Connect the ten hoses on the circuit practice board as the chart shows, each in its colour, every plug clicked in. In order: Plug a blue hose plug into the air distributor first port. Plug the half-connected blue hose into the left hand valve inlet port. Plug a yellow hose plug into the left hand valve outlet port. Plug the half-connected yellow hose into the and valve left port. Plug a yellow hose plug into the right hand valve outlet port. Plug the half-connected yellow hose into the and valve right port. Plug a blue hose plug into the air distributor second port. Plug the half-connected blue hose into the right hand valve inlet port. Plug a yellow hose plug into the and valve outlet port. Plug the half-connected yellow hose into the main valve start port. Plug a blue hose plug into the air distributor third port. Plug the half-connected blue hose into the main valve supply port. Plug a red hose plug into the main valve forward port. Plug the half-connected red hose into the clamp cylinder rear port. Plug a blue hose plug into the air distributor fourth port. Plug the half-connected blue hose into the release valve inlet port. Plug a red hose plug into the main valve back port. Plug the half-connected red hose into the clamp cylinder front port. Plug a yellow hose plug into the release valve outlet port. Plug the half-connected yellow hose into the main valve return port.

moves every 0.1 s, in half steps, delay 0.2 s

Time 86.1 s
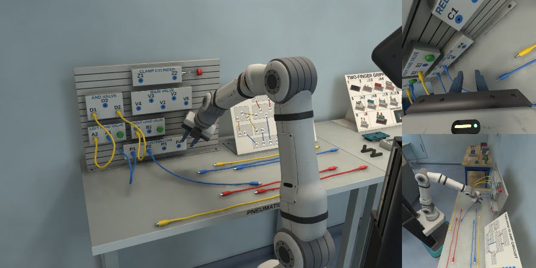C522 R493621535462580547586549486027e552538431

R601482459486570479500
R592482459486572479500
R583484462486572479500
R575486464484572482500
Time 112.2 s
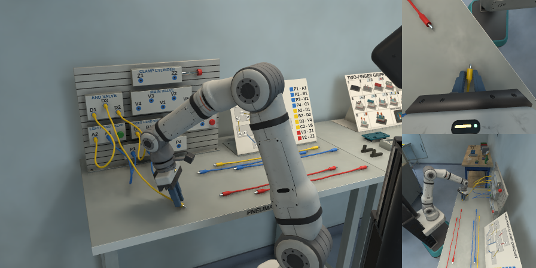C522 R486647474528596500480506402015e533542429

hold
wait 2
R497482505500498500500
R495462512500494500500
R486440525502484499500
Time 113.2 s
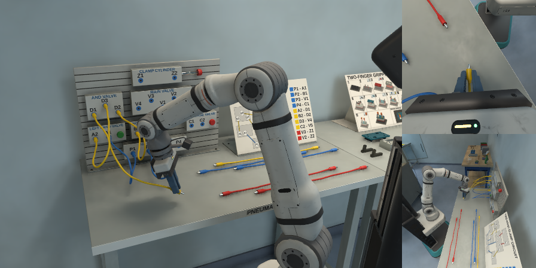C522 R483636479529596504491506401013e535541428

R476424555503446495500
R482438547503444495500
R487450541502444493500
R490464538502444493500
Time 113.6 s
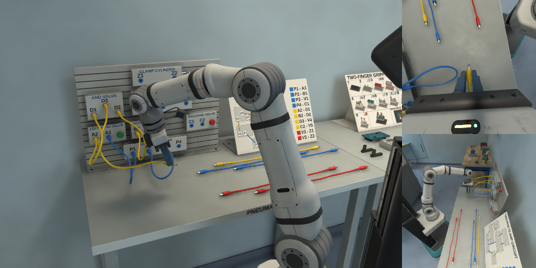C522 R477618492528595515528507404013e534541429

R490472538504444493500
R489474536505444495500
R486474537505444495500
R480474541507444494500
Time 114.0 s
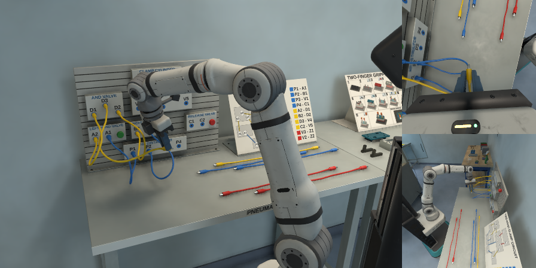C522 R474609500524593527564506424013e535541429

R475470543507444494500
R471468546509444493500
R467468547509446495500
R464466548509446495500
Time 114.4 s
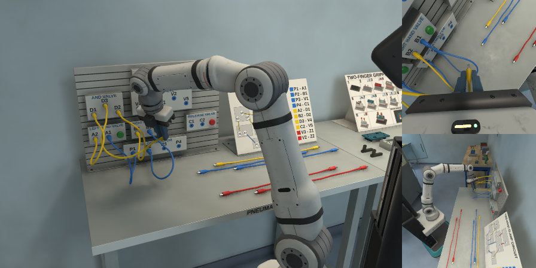C522 R470603508514591539590505456013e536541429

R459466547511446495500
R460470542512448497500
R461474540510454499500
R465478537508460500500
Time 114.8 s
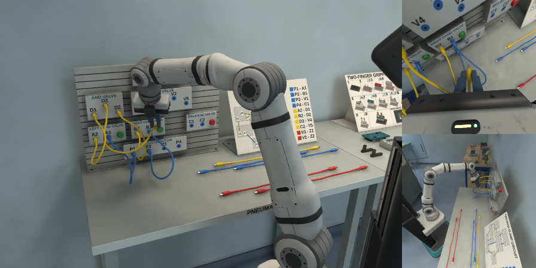C522 R463596518500588548600502495013e535542431

R466484535508466500500
R470486533508472500500
R474490532507478502500
R479498527502486501500
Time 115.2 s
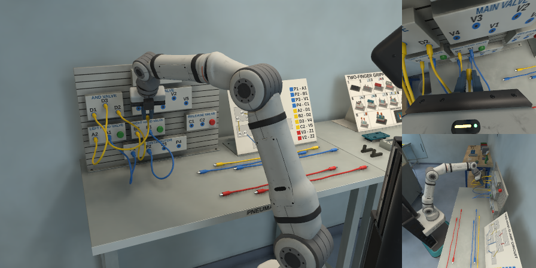C522 R455592526486585551597501526013e533543435

R487500520
R493500512500498500500
hold
hold
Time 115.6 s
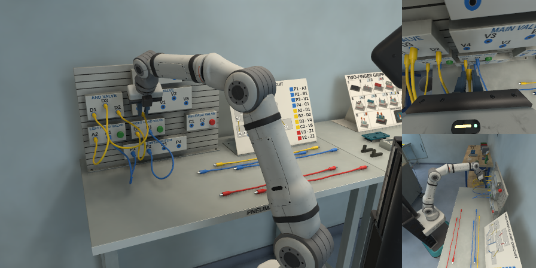C522 R450591532480583552593500536013e530545438

hold
hold
hold
hold
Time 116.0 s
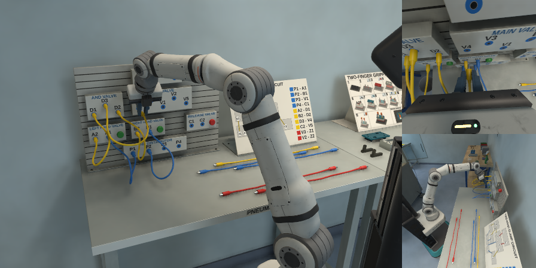C522 R450591533480583552593500537013e530546439

R497496511502500501500
R491494521504500501500
R489496528
R491500526
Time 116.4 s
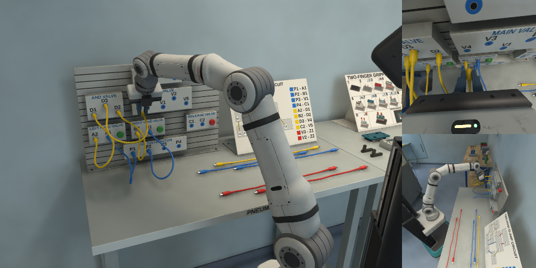C522 R450590533479583552593500537013e530546439

R492500523
R493500519
R494500516
R496498514501500502500
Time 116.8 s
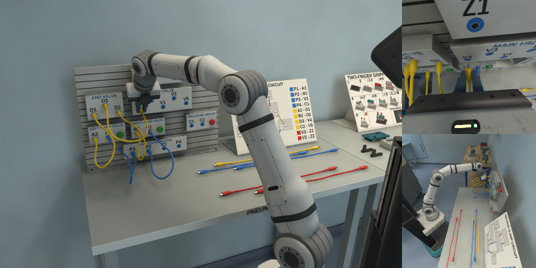C522 R448590539479582553593500537013e527548443

R495498512
R494498510
hold
R499500504
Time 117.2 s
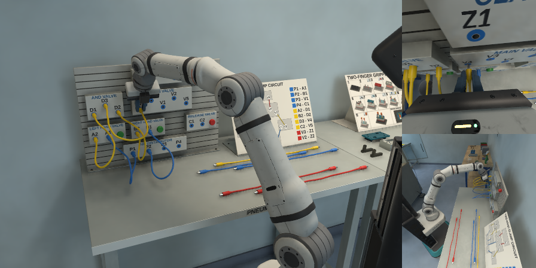C522 R447590541479582553593500537013e525550446

hold
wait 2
R498500507
R496500509
R496500514
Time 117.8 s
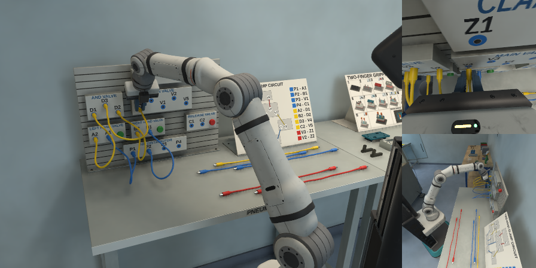C522 R446590542479582553593500537013e525551446

R494500516
R493500519
R492500517
hold
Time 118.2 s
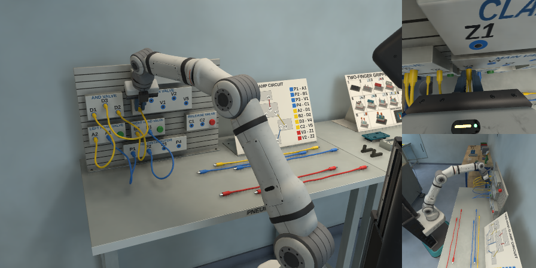C522 R446590543479583552593500537013e523552448

R496498514
hold
hold
R495500512
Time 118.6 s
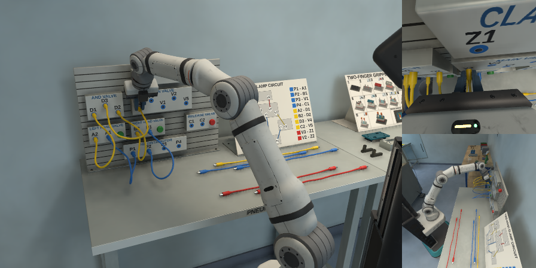C522 R446590544480583552593500536013e523553449

hold
hold
R498500507
R499502504504500501514
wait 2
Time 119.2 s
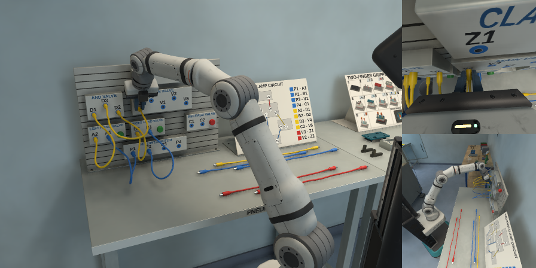C522 R445590544479583552593500537013e523553449

hold
R501496498500498500500
R512486490498496501500
R529476484498492501500
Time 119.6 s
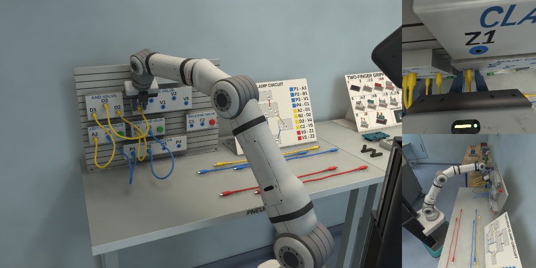C522 R445590545479582553593500537027e523552448

R558486484498482499500
R582508487495472497500
R603530496493464496500
R612542498494460493500
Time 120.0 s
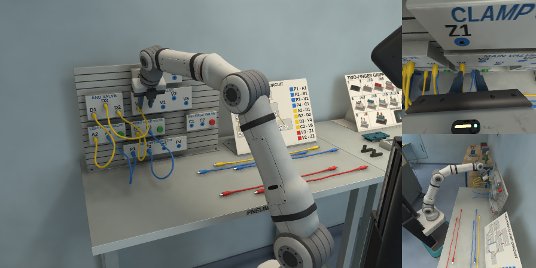C522 R454588542475583550589500546027e529548445

R613552497494458493500
R613554495494456493500
R615556494496456495500
R616556492496456495500
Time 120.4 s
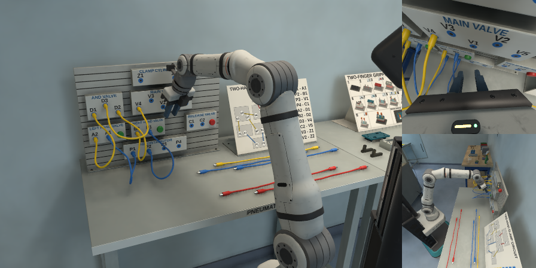C522 R477597541465586537572500569027e544542440

R618556491496454495500
R619556493498454494500
R617558496498454494500
R615556496499452496500
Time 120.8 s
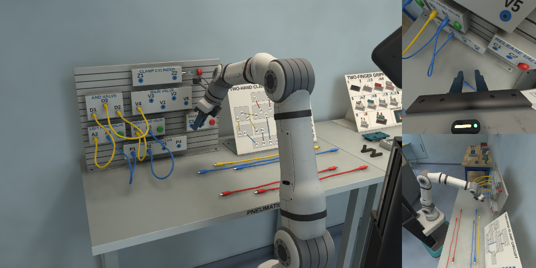C522 R502609539458588522546500589027e553540439

R610556498497454497500
R601552496499458498500
R588546496499464498500
R578540497499468498500
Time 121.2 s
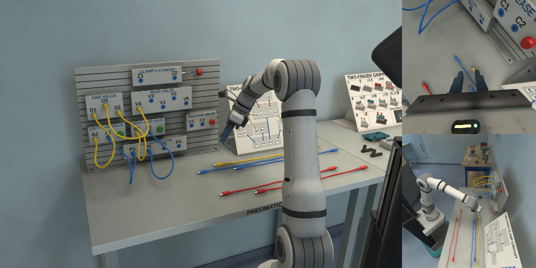C522 R526621538455589506514500599027e560542445

R564532498499474498500
R551526498499478498500
R537518498499484498500
R525512499500490500500
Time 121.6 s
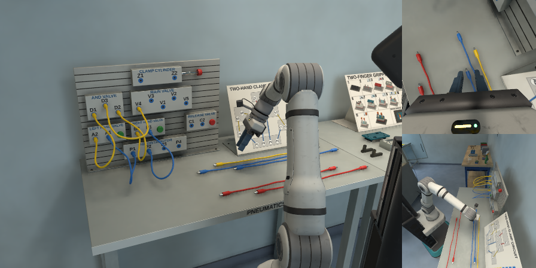C522 R542629538455589496492500600027e565545452

R512506499
R504502499
hold
hold
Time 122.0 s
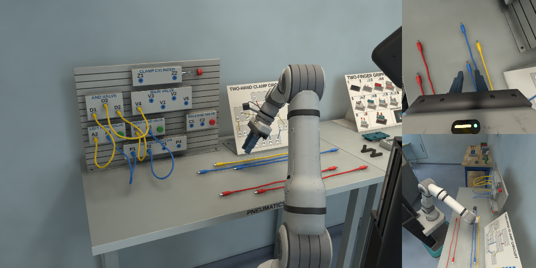C522 R546631537455589494486500599027e567546454

R496514499498498507494
R493528498497496518500
R491536498494496524500
R492536500495496526500
R491540498498496521500
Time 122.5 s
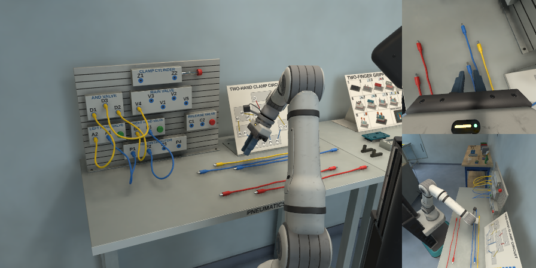C522 R545634537450586492484500599021e568547457

R491542496498498515500
R491538496
R491532498
R493524498
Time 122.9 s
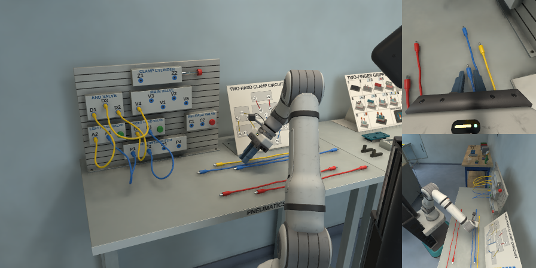C522 R544642537438577488481500598021e570551463

R497516497
R499510498
hold
hold
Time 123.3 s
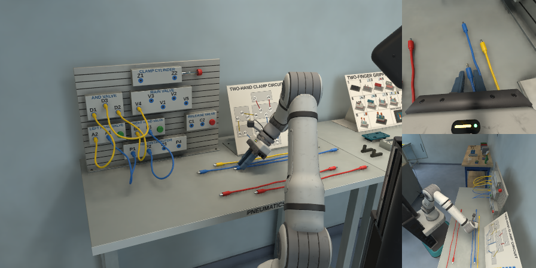C522 R542648536437577488482500598021e570553465

R500498500500500500479
hold
hold
hold
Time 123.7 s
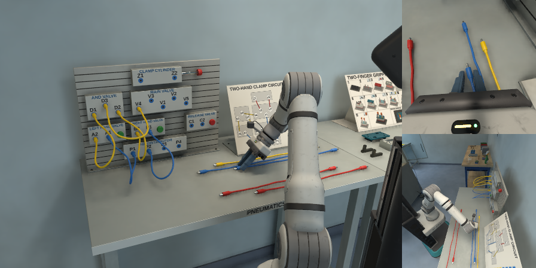C522 R542648536437577488482500598019e570553465

hold
hold
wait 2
R492482500498504501500
R484462501496510499500
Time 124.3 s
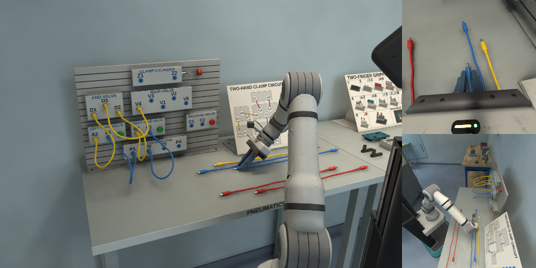C522 R542648536437577488482500598013e570553465

R464454498490522501500
R443460497486534502500
R427472498480546504500
R416480499478552504500
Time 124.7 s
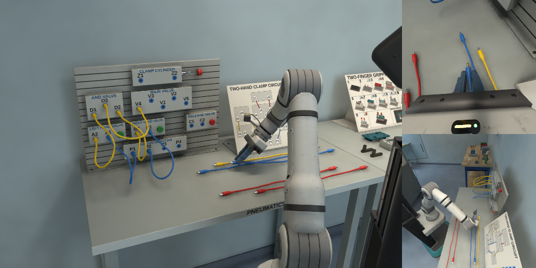C522 R537641536436576491493505600013e568550462

R412490498477554507500
R408496497479554508500
R408498497480554510500
R408496499480554512500
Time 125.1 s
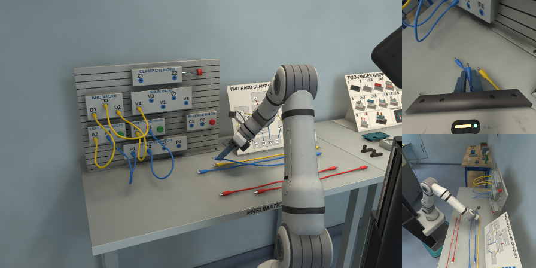C522 R519637536432573505530521593013e562546455

R409496501481554514500
R409494503482554516500
R411494502483552515500
R417492501485548515500
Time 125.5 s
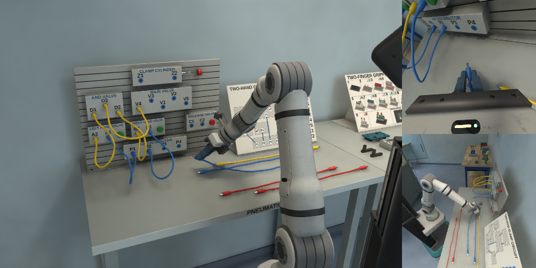C522 R499637536431569521560538571013e556544449

R425492500489542513500
R434492502491534513500
R442496508493528512500
R451498516494522510500
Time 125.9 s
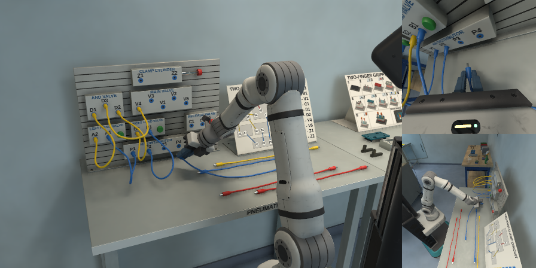C522 R482635536434565537575550543013e549543445

R464500519496512507500
R479500521499506502500
R491500513
hold
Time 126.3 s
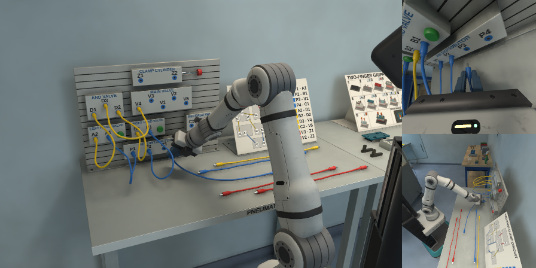C522 R472635540436563544577557530013e544544447

hold
hold
hold
R495500512
R490498524
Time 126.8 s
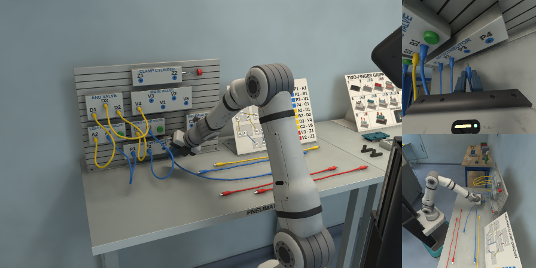C522 R472635541436563544577556531013e544545447

R489500528
R491498526
R494498523
R493500519
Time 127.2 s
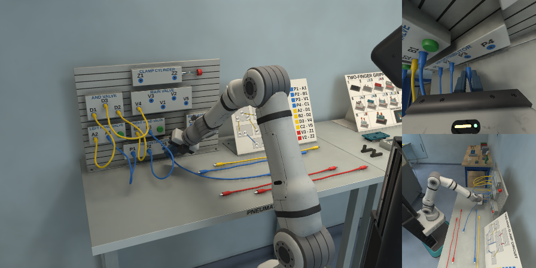C522 R470635545436563544577556531013e542546450

R494498516
R494498514
R496498514
R495498512
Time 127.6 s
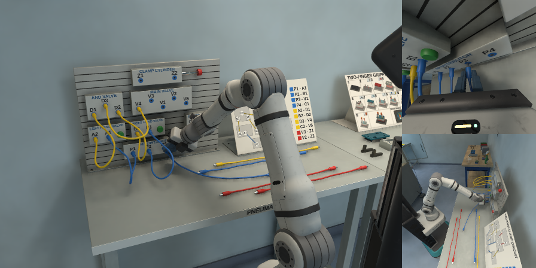C522 R469635549436563544577556530013e541548453

hold
R497500505
hold
hold
